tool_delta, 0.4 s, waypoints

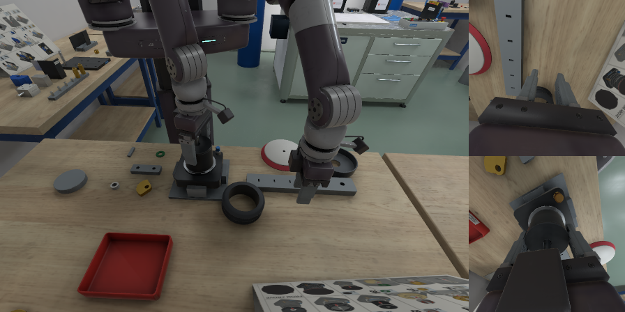R -90 380 433, 0 100 0, 30 0 95, 77. L 166 403 315, 0 100 0, -6 0 -100, 36. Base. Camera 499, 1 68 73, 100 -2 0

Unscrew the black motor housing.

R500500500500500421490 L500500500 B500500500
